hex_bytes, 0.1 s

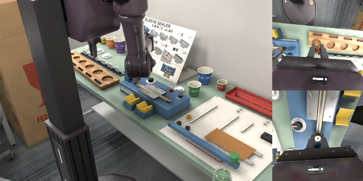R -36 692 1246, 0 100 -1, -64 -1 -77, 21. L -256 589 1349, 0 100 -1, -64 0 77, 17. Base. Camera 779, -3 52 85, 100 6 0

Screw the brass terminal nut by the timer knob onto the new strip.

8018087FD8067FB957FFF800800800800800800FFE800800800
